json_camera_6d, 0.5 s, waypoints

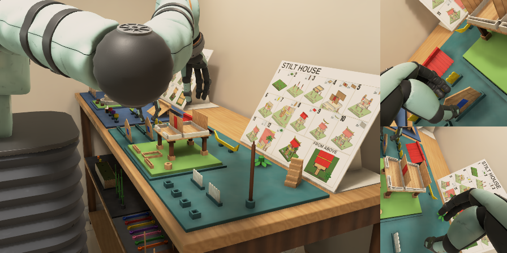R 11 -67 798, 0 96 29, 48 -25 84, 40, tips 13 13 104, 18 66 105, 3 65 106. L -137 -27 1177, 0 96 28, -92 11 -38, 24, tips 13 -21 105, 17 -57 105, 3 -58 105. Base. Camera 388, 0 -96 -28
{"right": {"position": [0.011, -0.067, 0.798], "rotation": [-0.878, -0.139, 0.457, 0.478, -0.254, 0.841], "gripper": 0.040, "thumb": [0.013, 0.013, 0.104], "index": [0.018, 0.066, 0.105], "middle": [0.003, 0.065, 0.106]}, "left": {"position": [-0.137, -0.027, 1.177], "rotation": [0.399, 0.255, -0.881, -0.917, 0.111, -0.384], "gripper": 0.024, "thumb": [0.013, -0.021, 0.105], "index": [0.017, -0.057, 0.105], "middle": [0.003, -0.058, 0.105]}, "base": [0.000, 0.000, 0.000]}

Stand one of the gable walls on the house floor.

{"right": {"position": [0.011, -0.067, 0.798], "rotation": [-0.878, -0.139, 0.457, 0.478, -0.254, 0.841], "gripper": 0.040, "thumb": [0.013, 0.012, 0.104], "index": [0.018, 0.065, 0.105], "middle": [0.003, 0.065, 0.106]}, "left": {"position": [-0.136, -0.022, 1.179], "rotation": [0.399, 0.256, -0.880, -0.917, 0.112, -0.383], "gripper": 0.024, "thumb": [0.013, -0.021, 0.104], "index": [0.017, -0.057, 0.105], "middle": [0.003, -0.057, 0.105]}, "base": [0.000, 0.000, 0.000]}
